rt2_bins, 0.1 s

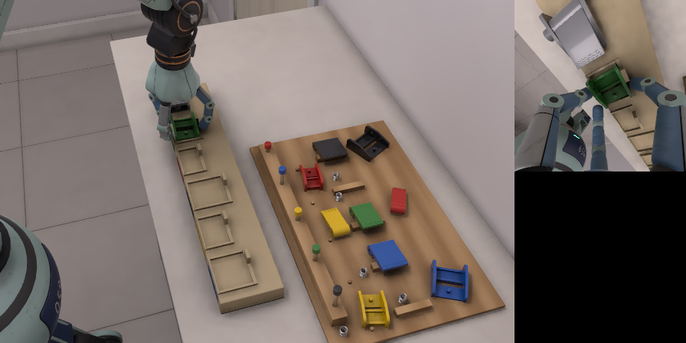R 306 250 53, -9 1 -100, 55 -83 -6, 49, tips 0 -21 147, 48 29 146, -19 7 147. Base. Camera 273 -580 794, 16 67 -73, 97 -23 0

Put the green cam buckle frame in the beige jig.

0 128 128 128 128 128 128 180 128 132 128 125 126 128 132 127 128 128 128 128
